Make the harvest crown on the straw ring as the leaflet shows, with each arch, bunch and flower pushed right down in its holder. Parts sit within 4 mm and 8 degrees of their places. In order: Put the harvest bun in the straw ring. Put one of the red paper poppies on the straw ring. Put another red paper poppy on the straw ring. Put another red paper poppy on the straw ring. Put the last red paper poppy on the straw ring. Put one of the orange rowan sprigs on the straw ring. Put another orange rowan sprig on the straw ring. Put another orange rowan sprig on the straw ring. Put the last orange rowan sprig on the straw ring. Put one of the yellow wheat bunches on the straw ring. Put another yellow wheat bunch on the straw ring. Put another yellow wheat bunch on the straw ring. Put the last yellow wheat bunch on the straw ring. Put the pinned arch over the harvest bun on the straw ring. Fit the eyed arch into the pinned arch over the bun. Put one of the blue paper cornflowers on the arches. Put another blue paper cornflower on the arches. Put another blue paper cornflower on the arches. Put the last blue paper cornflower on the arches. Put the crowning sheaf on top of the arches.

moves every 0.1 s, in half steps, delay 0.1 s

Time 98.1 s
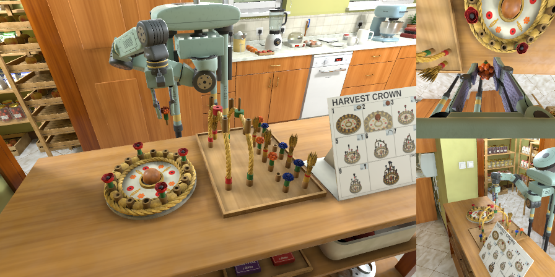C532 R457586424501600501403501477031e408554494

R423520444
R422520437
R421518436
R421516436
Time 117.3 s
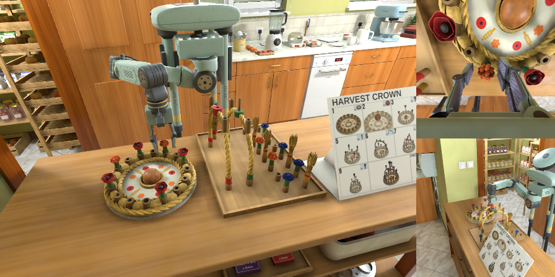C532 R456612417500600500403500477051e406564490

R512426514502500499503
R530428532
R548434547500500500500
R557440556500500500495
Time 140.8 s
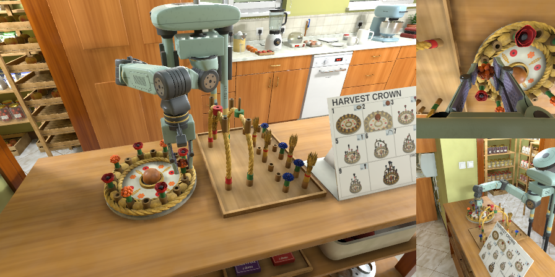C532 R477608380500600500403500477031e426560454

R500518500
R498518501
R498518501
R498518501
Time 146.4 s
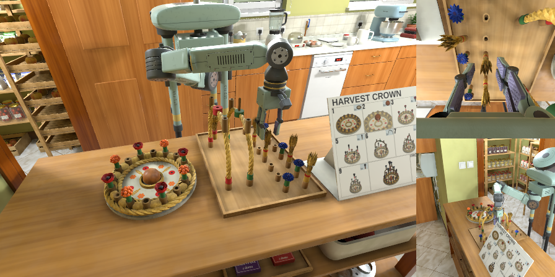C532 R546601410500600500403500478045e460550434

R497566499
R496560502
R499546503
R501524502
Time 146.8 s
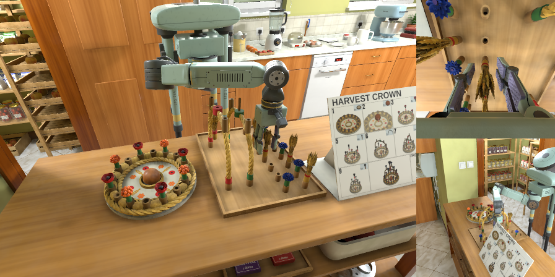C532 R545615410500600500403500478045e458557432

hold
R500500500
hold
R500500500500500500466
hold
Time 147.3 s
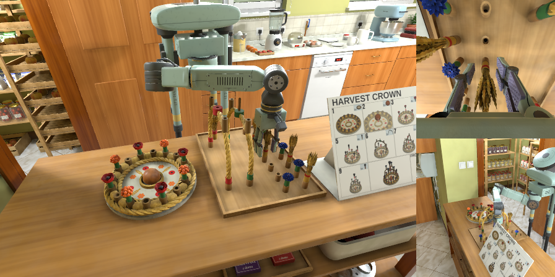C532 R545617410500600500403500478045e458558431

hold
hold
hold
hold
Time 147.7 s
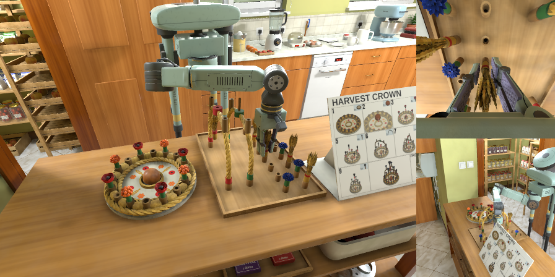C532 R546617410500600500403500478020e458558431

hold
hold
hold
hold
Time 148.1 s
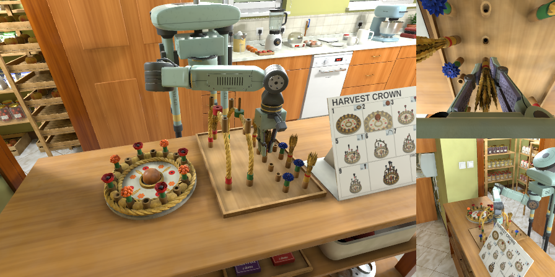C532 R546617410500600500403500478017e458558431

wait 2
R500494500
R501488502
R501484502
R500484500
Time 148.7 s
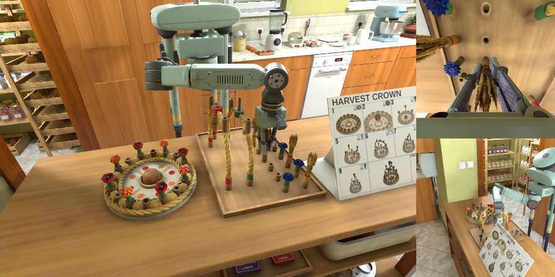C532 R546615410500600500403500478017e458557432

R499482498
R497478499
R498474501
R498470501
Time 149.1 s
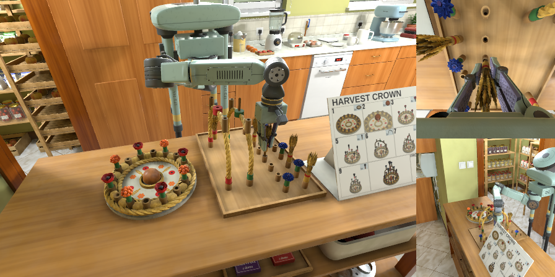C532 R545611410500600500403500478017e458555432

R500466500
R502460499
R501448502500498500500
R497438506500496500500
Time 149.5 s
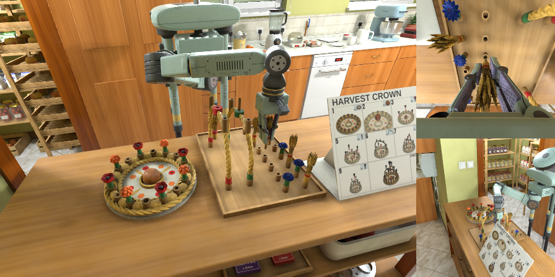C532 R545602410500600500403500477017e458552433

R486430512500494500500
R478424518500490500500
R475420525501488502500
R475418529501486502500
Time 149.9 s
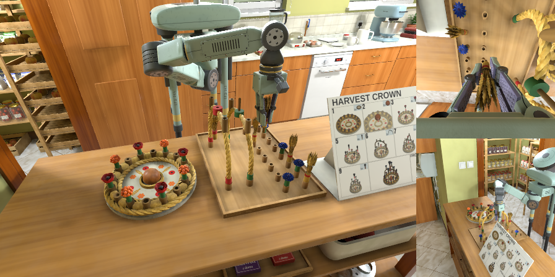C532 R542586414500600500404500471017e457546437

R472416528501486502500e490478519
R470418525501486502500
R461422521503486501500
R448428514500484500500
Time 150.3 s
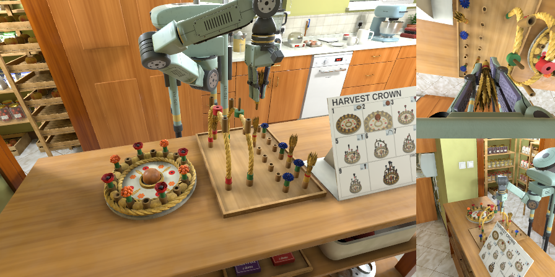C532 R536568419500600500408500461017e455540442

R431444502500482500500
R415462493501484502500e452502530
R408482485501486502500e445498541
R407492482501486502500e440494550
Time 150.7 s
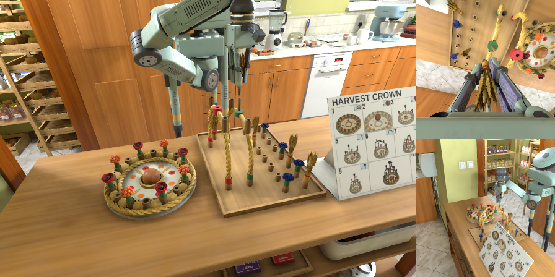C532 R519557420500600500413500450017e447539448

R407496482501486502500e445494554
R404498481501486502500e448496557
R407508482500486500500e450506551
R413522485500484500500e452518541
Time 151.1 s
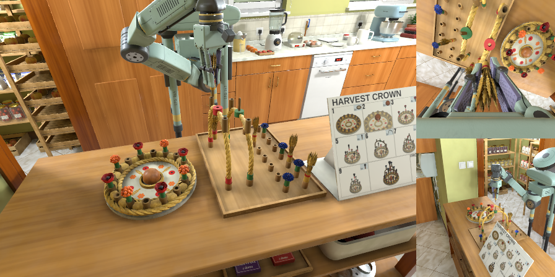C532 R498556415500600500419500441017e434538459

R422542489501484502500
R435558492499484503500e454544524
R442572492498486501500e457532539
R452578494500486500500e461530537
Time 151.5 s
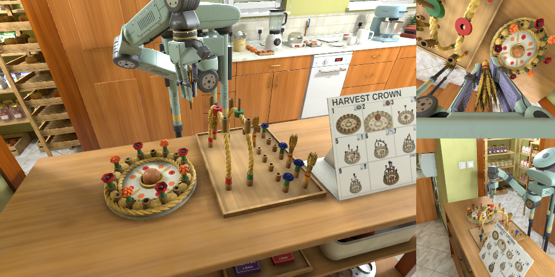C532 R482567413500600500427500431017e423545467

R455582497500486500500e464530535
R457586496500486500500e469526539
R458584497500488500500
R462576497500490500500
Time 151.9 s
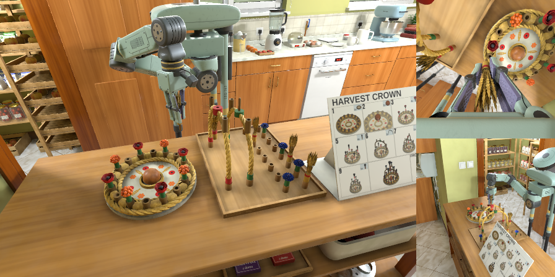C532 R472585412500600501435500424017e415551475

R471574497500492500500e478532518
R486566499500494500500e488504524
R493556499
R496544500
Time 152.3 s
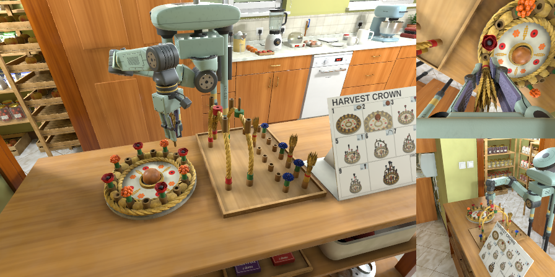C532 R467601412500600501439501421017e411557480

R497524499
hold
R503500501
hold
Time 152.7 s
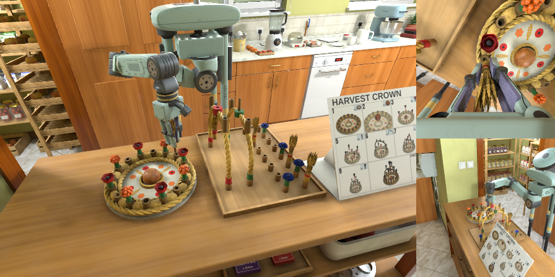C532 R466606412500600501439500421017e410560480

hold
hold
R499506503
R498512505
R498508505
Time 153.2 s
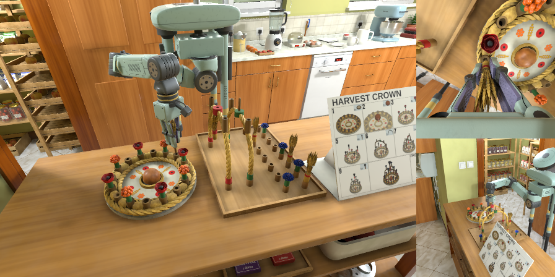C532 R466607412500600501439500421017e410560480

hold
R500500500
hold
R500502500
R500508500
R500516500
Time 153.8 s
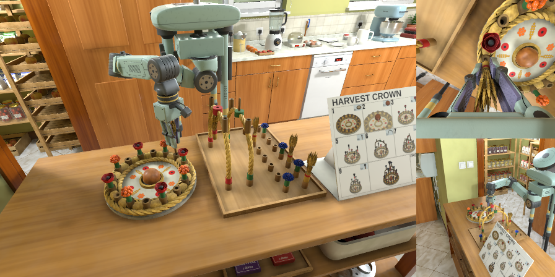C532 R466607412500600501439500421017e409561481

R500518500
R500518500
R500520500
R500520500
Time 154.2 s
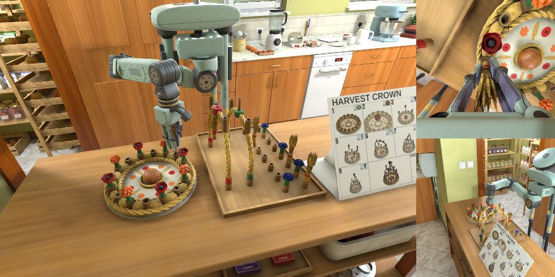C532 R466611412500600501439501421017e409562481

R501516502
R503510501
R502508499
R502508499
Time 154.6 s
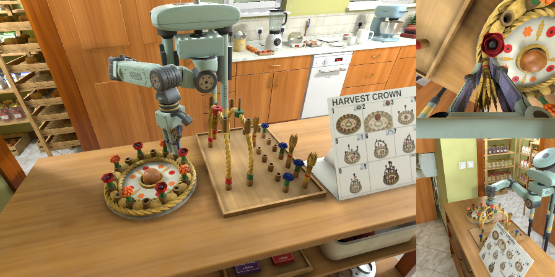C532 R466614413500600500439500421017e409564481

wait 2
R502506499
R503504501499500498524
hold
R500502500500500500500
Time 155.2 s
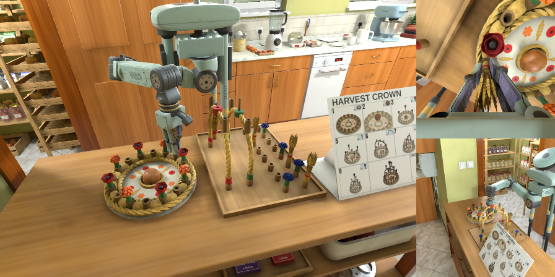C532 R466614413500600500439500421017e409564481

hold
R500500500
hold
hold
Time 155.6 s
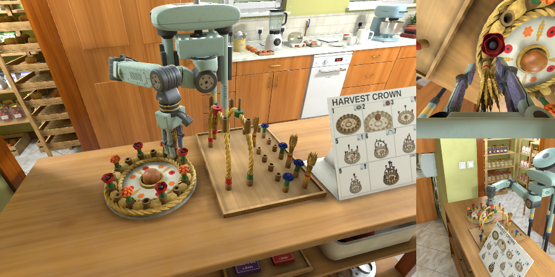C532 R467615413500600500439500421042e409564481

hold
hold
hold
R500474500
R500448500
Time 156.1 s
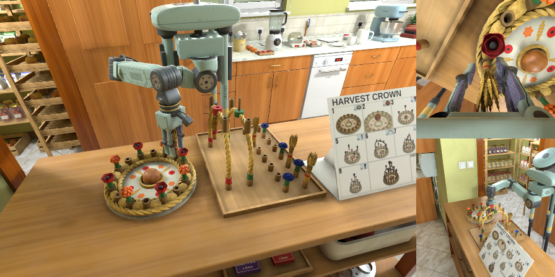C532 R467615413500600500439500421042e408564481

R500430500
R500420500
R503414501
R505406502
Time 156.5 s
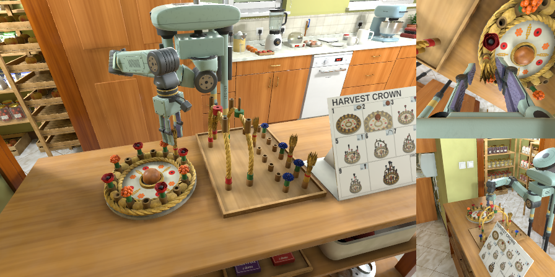C532 R467600413500600500439500421042e410557481

R516406505500504500500
R531412511500508500505e523464483
R547422516500512500500e524478469
R562430519500518500500e527486456
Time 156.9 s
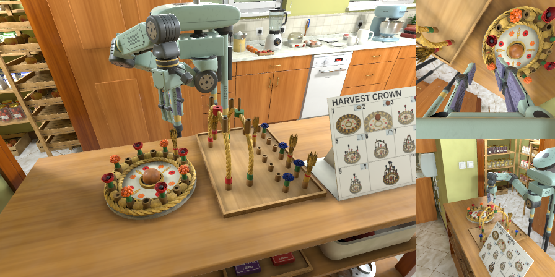C532 R470580414500600500437500423043e415548480

R570442522501520502497e531484452
R578448524503520501500e537480451
R583462524502522499500e539474459
R588474526500522500500e543470466
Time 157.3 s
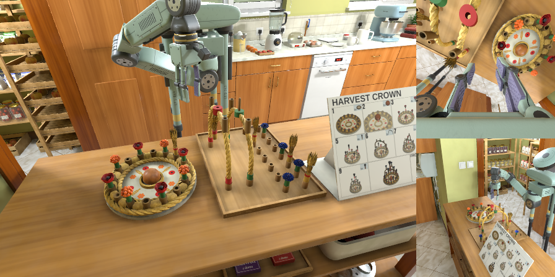C532 R485566419500600500427500432044e422544470

R589486528500520500500e542476464
R592494528501520497500
R596496528501520497500e550466474
R596498528500520500500e557482458
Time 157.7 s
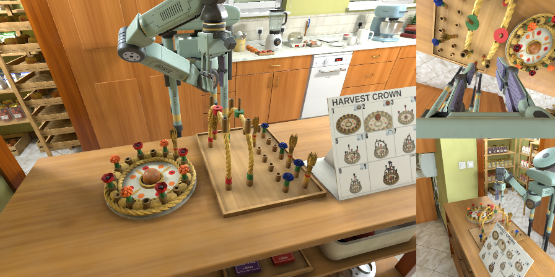C532 R505562425500600500416500445044e432537463

R594508527500520500500e559500444
R590520525499520498500e556506443
R578542520501522497500e547522443
R566564517501522497500e537528451
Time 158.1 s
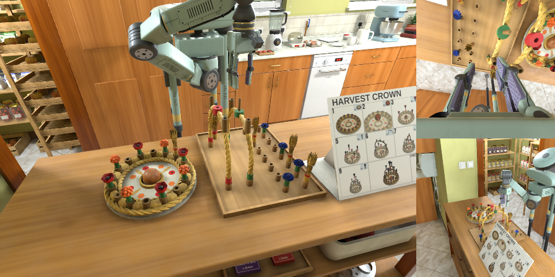C532 R526564431499600500409499459044e445535452

R554580512499520498500e529542453
R538582507500518500500
R522594504502514499500e505536475
R510598502499508498500
